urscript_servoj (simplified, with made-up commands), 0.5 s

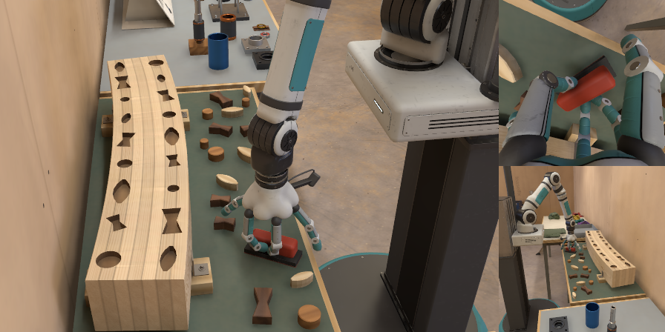R joints -36 39 122 -1 19 -20, 402 247 33, 0 -1 -100, 54 84 0, 25, tips 0 -25 146, 89 -29 145, 12 16 145, -4 16 142, -112 -36 130. Torso joints 695. Base. Camera 580 1144 826, -13 -82 -56, -99 15 0
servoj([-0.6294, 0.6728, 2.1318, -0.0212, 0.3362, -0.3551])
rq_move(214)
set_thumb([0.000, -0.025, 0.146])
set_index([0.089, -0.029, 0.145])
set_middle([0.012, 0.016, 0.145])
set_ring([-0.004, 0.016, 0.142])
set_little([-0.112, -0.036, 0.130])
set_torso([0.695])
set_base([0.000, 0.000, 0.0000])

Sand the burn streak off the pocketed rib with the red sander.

servoj([-0.6267, 0.6806, 2.1300, -0.0084, 0.3294, -0.3695])
rq_move(209)
set_thumb([0.000, -0.026, 0.146])
set_middle([0.013, 0.018, 0.146])
set_ring([-0.005, 0.018, 0.143])
set_base([0.000, 0.000, 0.0001])
